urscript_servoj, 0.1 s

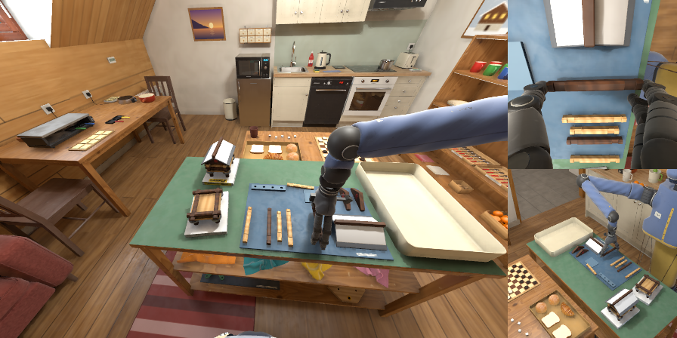R joints 110 46 -117 137 -73 0 5, 524 -249 883, 0 0 -100, -99 13 0, 152, tips 0 -89 177, 15 94 177, -15 79 182. Torso joints 652. Base. Camera 140 -34 1480, 76 5 -65, 4 -100 -3
servoj([1.9153, 0.8108, -2.0473, 2.3904, -1.2762, -0.0043, 0.0828])
rq_move(0)
set_thumb([0.000, -0.089, 0.177])
set_index([0.015, 0.094, 0.177])
set_middle([-0.015, 0.079, 0.182])
set_torso([0.652])
set_base([0.000, 0.000, 0.0000])

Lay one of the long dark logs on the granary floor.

servoj([1.9157, 0.7107, -2.0222, 2.3732, -1.2582, 0.0210, 0.1489])
rq_move(24)
set_thumb([0.000, -0.079, 0.180])
set_index([0.015, 0.078, 0.182])
set_base([0.000, 0.000, 0.0001])
